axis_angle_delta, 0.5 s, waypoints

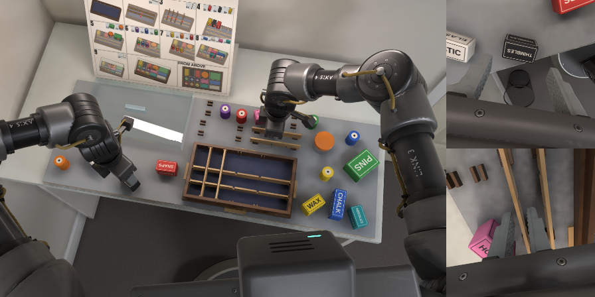R 555 -105 34, 0 0 -100, -97 25 0, 18. L 442 302 113, 0 0 -100, -71 -70 0, 70. Base. Camera 103 57 1113, 35 -2 -93, -8 -100 -1

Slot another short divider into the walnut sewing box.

right position: -0.1 0.0 -0.1; gripper: 0.0
left position: 0.0 0.0 0.0; rotation: 0.28 0.05 0.96 0.5
base: 0.0 0.0 0.0
